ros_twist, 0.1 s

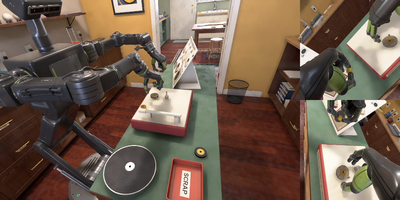R 432 208 961, -1 -1 -100, 64 77 -1, 59, tips 15 10 124, 24 84 126, 6 84 125, -10 40 66, -21 39 59. L 422 377 992, 0 -1 -100, -97 26 0, 4, tips 17 -33 106, 18 -60 108, 6 -44 65, -10 -42 58, -22 -41 53. Base. Camera 691 -486 1377, -32 77 -55, 94 32 -9

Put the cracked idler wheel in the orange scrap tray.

right_twist: {linear: {x: 0.000, y: 0.000, z: 0.000}, angular: {x: 0.00, y: 0.00, z: 0.00}}
right_gripper: {position: 0.060}
right_thumb: {thumb_x: 0.000, thumb_y: 0.000, thumb_z: 0.000}
right_index: {index_x: 0.000, index_y: 0.000, index_z: 0.000}
right_middle: {middle_x: 0.000, middle_y: 0.000, middle_z: 0.000}
right_ring: {ring_x: 0.000, ring_y: 0.000, ring_z: 0.000}
right_little: {little_x: 0.000, little_y: 0.000, little_z: 0.000}
left_twist: {linear: {x: 0.000, y: 0.000, z: 0.000}, angular: {x: 0.00, y: 0.00, z: 0.00}}
left_gripper: {position: 0.000}
left_thumb: {thumb_x: 0.000, thumb_y: 0.000, thumb_z: 0.000}
left_index: {index_x: 0.000, index_y: 0.000, index_z: 0.000}
left_middle: {middle_x: 0.000, middle_y: 0.000, middle_z: 0.000}
left_ring: {ring_x: 0.000, ring_y: 0.000, ring_z: 0.000}
left_little: {little_x: 0.000, little_y: 0.000, little_z: 0.000}
cmd_vel: {linear: {x: 0.000, y: 0.000}, angular: {z: 0.00}}
